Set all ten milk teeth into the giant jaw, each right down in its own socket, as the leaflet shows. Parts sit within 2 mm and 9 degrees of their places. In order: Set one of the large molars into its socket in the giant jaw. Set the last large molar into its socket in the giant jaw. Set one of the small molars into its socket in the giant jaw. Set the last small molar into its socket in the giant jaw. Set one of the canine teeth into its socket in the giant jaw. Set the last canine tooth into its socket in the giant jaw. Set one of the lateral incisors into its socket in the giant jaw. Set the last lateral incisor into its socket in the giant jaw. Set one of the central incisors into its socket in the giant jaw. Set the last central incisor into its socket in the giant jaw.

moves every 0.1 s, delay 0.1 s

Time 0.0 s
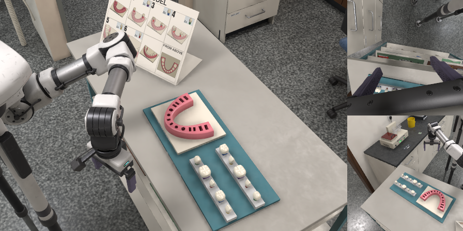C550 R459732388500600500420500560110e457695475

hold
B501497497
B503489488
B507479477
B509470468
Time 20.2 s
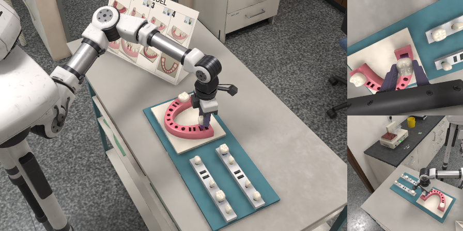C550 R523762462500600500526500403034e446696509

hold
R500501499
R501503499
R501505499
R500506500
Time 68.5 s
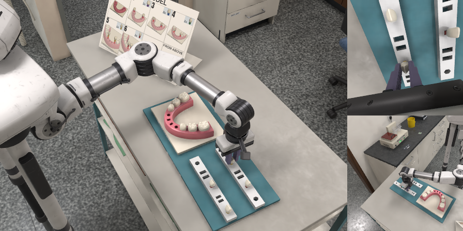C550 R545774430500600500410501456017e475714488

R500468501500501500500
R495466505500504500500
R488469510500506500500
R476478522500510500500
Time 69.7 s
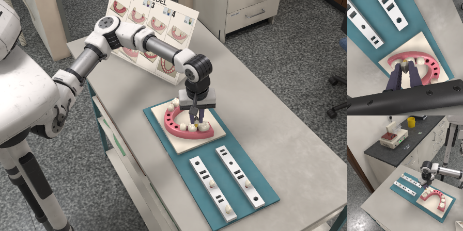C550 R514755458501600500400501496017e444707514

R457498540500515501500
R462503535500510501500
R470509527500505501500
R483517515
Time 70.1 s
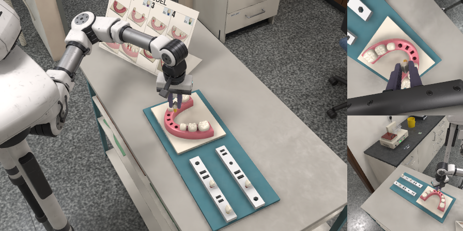C550 R497754473501600500401501515017e423710523

R493521506
R499518501
R500509501
R500503500
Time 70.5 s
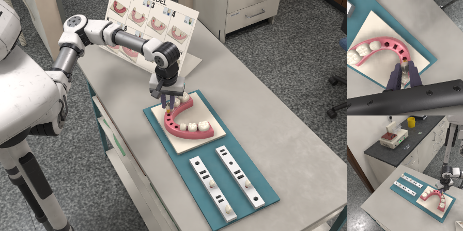C550 R493761477500600500401500517017e417714524

hold
hold
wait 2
R501501500
R501504500
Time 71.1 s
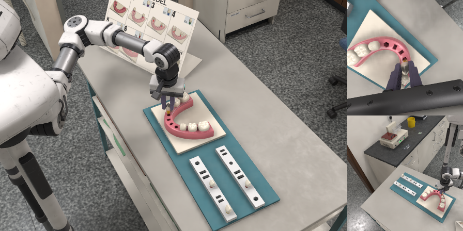C550 R493762477500600500401500517017e417715524

R501506500
R500506500
R500506500
R500506500
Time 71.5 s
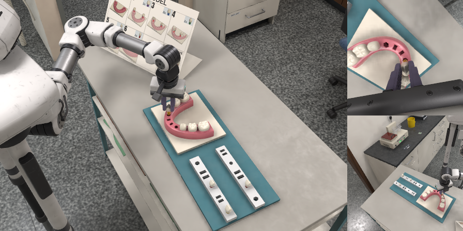C550 R493764477500600500401500517017e417716524

R500507500
R500507500
R500506500
R500506500
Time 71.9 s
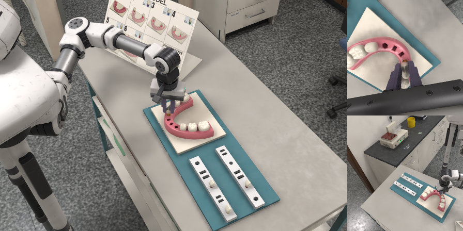C550 R493767477500600500401500517017e417717525

R500506500
R500507500
R500506500
R500506500
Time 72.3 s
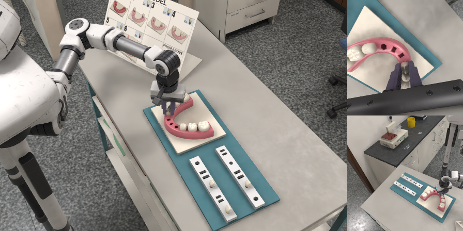C550 R493769477500600500401500517017e417718525

hold
hold
R500502500500500500520
R500501500
hold
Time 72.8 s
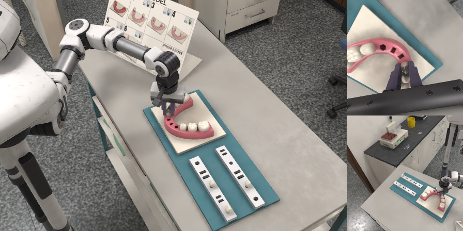C550 R493770477500600500401500517017e417719525

hold
R500500500
hold
hold
hold
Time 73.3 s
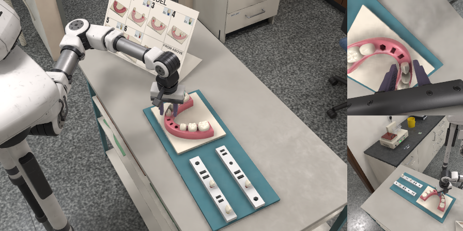C550 R493770477500600500401500517037e417719525

R501491500
R501482499
R503477493
R507479485500499500500
R514486471500496500500
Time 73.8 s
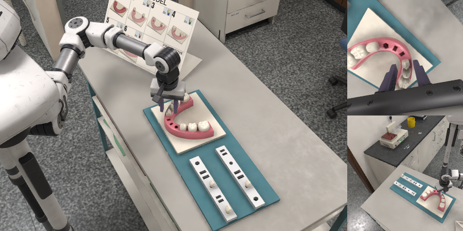C550 R494764476500600500401500517037e418716524

R521493459500493500500e542493488
R525499451500491500500
R526501449500490500500
R526500448500489500500
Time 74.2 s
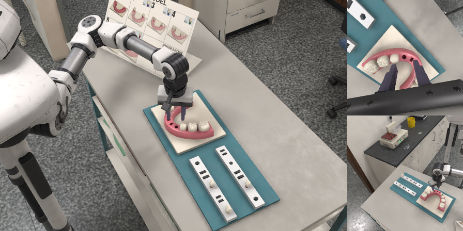C550 R501761462500600500400500508037e433712520

R526500447500488500500
R527500447500488499500
R527501448500488499500
R526501448499489499500
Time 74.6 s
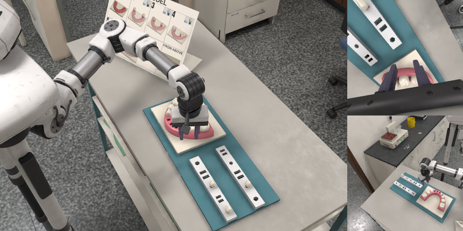C550 R512761441500600501400500492037e453708509

R525502448499489500500
R525503448500489500500
R526503448500488500500
R526505448500488499500
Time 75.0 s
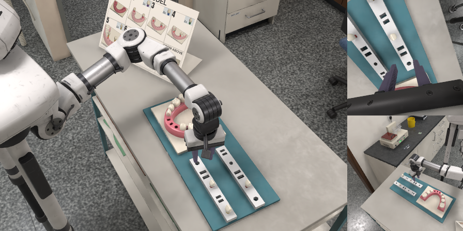C550 R522762420500600501403500477037e470706493

R525506449500489499500
R524507450500490499500
R524507452499491499500
R520506460499494499500
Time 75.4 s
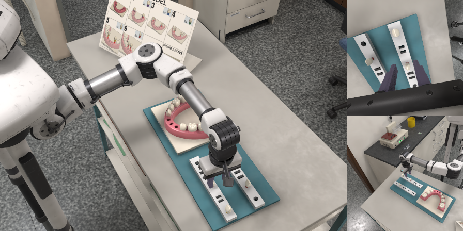C550 R532764400500600501408500462037e482707474

R515505471
R509503484
R504501493500500500500
hold
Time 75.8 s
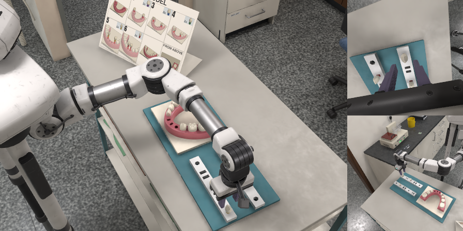C550 R538766387500600500410500457037e487708461

hold
R500500500
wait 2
R501507500
R501514499
